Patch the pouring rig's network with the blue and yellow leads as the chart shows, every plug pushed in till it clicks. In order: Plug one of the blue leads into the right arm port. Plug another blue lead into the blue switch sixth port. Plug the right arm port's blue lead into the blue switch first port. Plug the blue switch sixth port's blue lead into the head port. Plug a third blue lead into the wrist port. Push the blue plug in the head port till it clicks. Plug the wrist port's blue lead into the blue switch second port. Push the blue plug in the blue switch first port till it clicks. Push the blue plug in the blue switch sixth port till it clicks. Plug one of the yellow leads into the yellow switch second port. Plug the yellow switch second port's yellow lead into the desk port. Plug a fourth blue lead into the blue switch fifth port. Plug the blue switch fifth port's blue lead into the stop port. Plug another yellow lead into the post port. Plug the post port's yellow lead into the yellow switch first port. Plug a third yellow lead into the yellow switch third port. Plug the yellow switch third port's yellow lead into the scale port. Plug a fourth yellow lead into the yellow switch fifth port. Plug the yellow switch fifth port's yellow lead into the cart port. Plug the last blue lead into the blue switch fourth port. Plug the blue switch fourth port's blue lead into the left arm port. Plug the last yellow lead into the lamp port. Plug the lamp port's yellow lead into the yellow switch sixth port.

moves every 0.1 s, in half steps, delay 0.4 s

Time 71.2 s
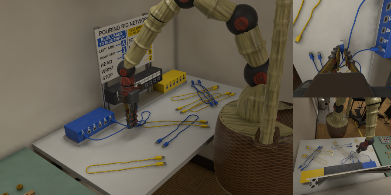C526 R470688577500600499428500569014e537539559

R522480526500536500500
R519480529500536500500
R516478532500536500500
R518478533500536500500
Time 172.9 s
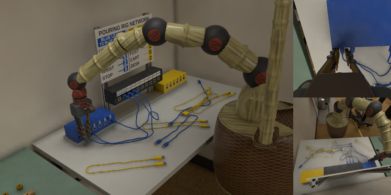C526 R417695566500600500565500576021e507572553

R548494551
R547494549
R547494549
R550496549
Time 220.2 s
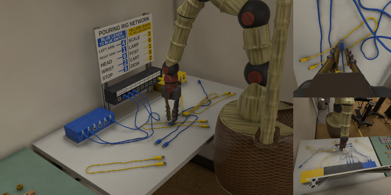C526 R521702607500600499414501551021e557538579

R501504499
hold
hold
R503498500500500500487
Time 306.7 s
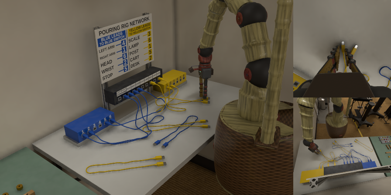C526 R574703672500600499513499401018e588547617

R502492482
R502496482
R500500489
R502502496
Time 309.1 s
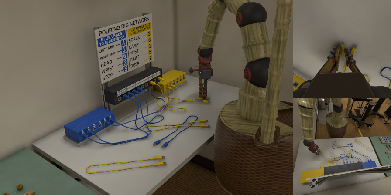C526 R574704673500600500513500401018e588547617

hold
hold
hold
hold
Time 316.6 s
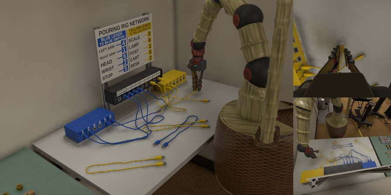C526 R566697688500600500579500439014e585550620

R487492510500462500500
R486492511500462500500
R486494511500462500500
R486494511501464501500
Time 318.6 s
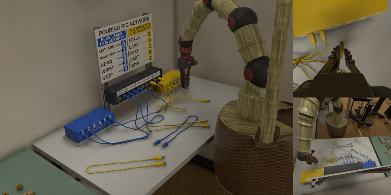C526 R548696697500600500578500563014e576556623

R486494511501496501500
R496494501
hold
hold
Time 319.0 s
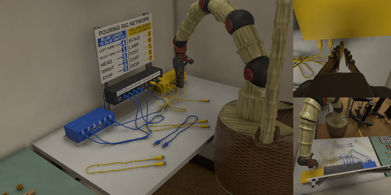C526 R541696701500600500566500576014e572560625

hold
hold
hold
hold
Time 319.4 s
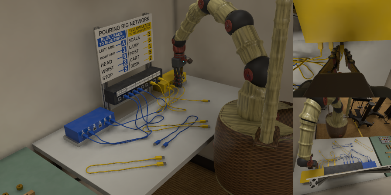C526 R539696702499600501565500576014e571561625

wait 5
R499496499500498500500
R496496498500496500500
R494496500
R497494500
R499494501
R497494503
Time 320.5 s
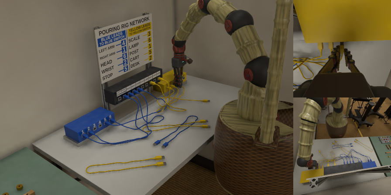C526 R539696702500600500565500576014e571561625

R494496503
R494496503
R494496503
R494496503
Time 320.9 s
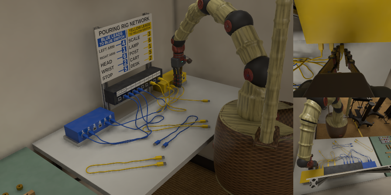C526 R538696703500600500564500577014e571561626

R496496501
R496496501
hold
hold
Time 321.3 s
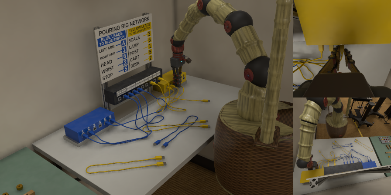C526 R537696704500600500564500577014e570562626

R494496503
R493496504
R490496507503500503500
R487498510
R486498511
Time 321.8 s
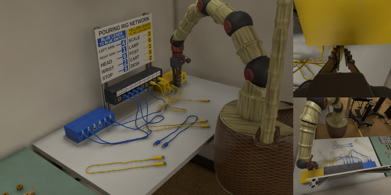C526 R537696704500600500564500577014e570563626

R487498510503500503500
R486498511
R484498512
hold
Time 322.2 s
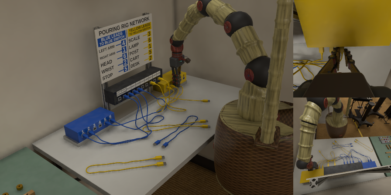C526 R536696705500600500564500577014e570564627

hold
R490496507
R496496501
R502496496503500503500
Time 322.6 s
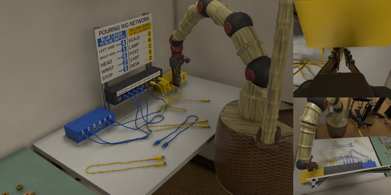C526 R536696705500600499564501577014e569565627

R506494492500500500500
R506494492
hold
hold
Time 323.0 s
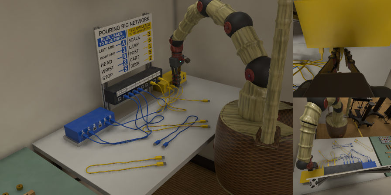C526 R536696705499600500564500577014e569565627

R503494494
R500496497500500500514
R499496499500500500507
hold
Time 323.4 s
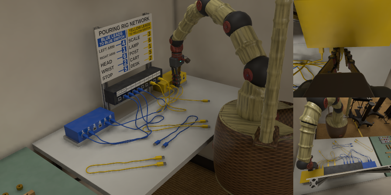C526 R536696705500600500564500577014e570563626

R500496497
hold
hold
hold
hold
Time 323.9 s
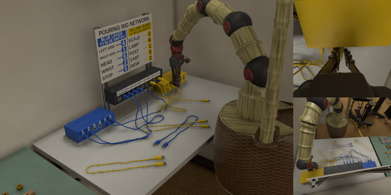C526 R536696705500600500564500577014e570564627

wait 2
R502474496
R506456492500502500504
R516450482501514501500
R530466471500528500503
R533478468500536500500
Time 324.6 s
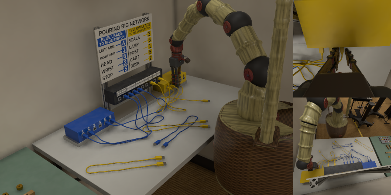C526 R536696705500600500564500577021e570563627

R529488472500540500500
R523494475500540500500
R522494477499540499500
R523494475499540499500
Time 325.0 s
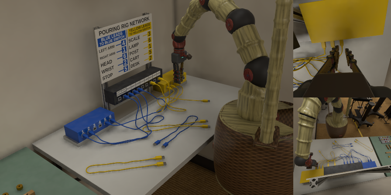C526 R540688701500600500573500568025e572556623

R523494475500542500500
R522498474500542500500
R520498478500540500500
R519500479500540500500
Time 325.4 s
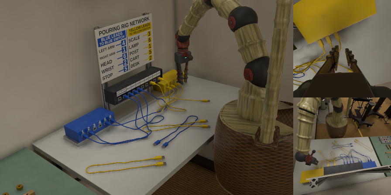C526 R545687697500600500590500545024e575552620

R517500481500540500500
R516500479500540500500
R515500478500540500500
R515502478500540500500
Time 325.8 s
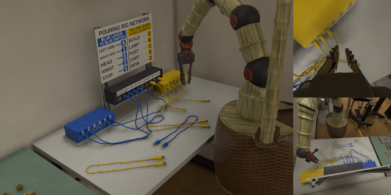C526 R549687693500600501598500520024e577549618

R516502479500540500500
R516502479500540500500
R515504478500542500500
R515502478500542500500
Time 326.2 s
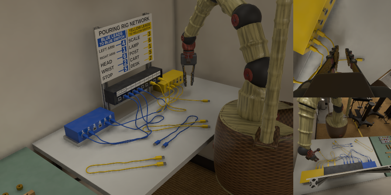C526 R553688689500600501599500488024e579547616

R516502479500540500500
R516504479500540500500
R516504479500540500500
R515504481500540500500
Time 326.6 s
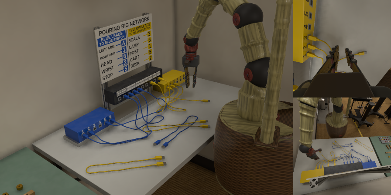C526 R556690685500600501592500460024e580546615

R516504479500540500500
R516504476500540500500
R516504476500540500500
R516504476500540500500
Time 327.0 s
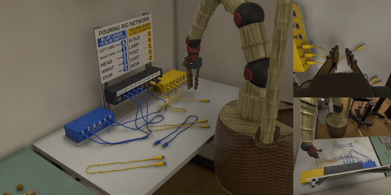C526 R559691681500600501576500436024e581544613

R516504476500542500500
R518506475500542500500
R518508475500540500500
R518506475500540500500
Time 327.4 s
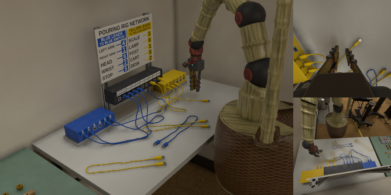C526 R563693677500600501555500416024e583543612

R518508475500540500500
R518508478500540500500
R518512478500540500500
R516514479500540500500
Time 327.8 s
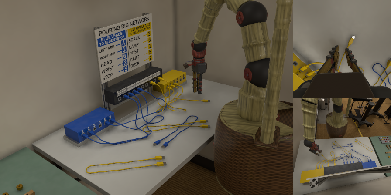C526 R566695672500600500529500404024e584542611

R516516482500540500500
R513516485500532500500
R510514490500522500500
R504506493500512500500
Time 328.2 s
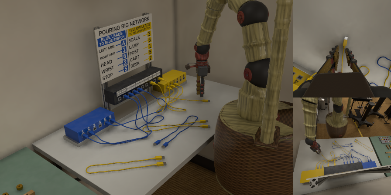C526 R570697668500600500500500400024e586542610

hold
hold
hold
hold
